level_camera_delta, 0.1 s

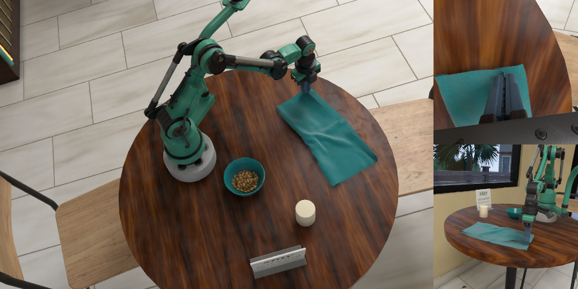R 69 1084 807, 0 100 0, 85 0 53, 1. Camera 1866, -15 85 51, 98 17 0

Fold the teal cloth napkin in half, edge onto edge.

R496484491500497500499
